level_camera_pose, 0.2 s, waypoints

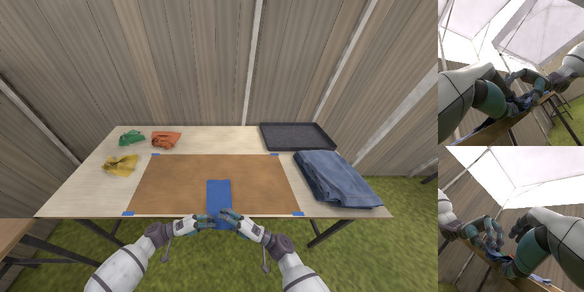R 29 713 274, -79 42 44, -37 -91 20, 64, tips 22 16 153, 30 101 155, 6 99 155. L -36 727 266, 88 42 24, -41 91 -11, 0, tips 22 -45 154, 32 -63 155, 7 -63 154. Base. Head 0 42. Camera 1549, 0 67 74, 100 0 0
R507678318421542544463409520064t500500500i500500500m500500500 L491682317588542524459591489000t500500500i500500500m500500500 B500500500 E500500

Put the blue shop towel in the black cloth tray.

R508679318420542544463409520055t500504500i500495500m500494500 Lt503469488i497520491m500507496
